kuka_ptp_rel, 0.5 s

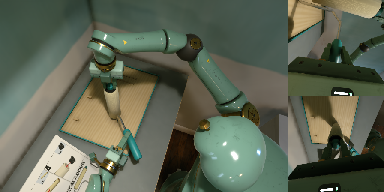R joints 135 16 -105 65 -102 120 68, 586 -107 287, 0 0 -100, -88 -47 0, 27. L joints 100 46 -114 119 -124 -27 -60, 443 -12 150, 6 -100 0, 0 0 100, 31. Torso joints 215. Base. Camera 271 217 911, 24 -48 -84, -86 -51 5

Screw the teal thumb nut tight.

R: PTP_REL {A1 -0.93, A2 0.20, A3 1.96, A4 0.13, A5 -2.68, A6 1.67, A7 42.62}
R: GRIP(22.3)
L: GRIP(21.2)
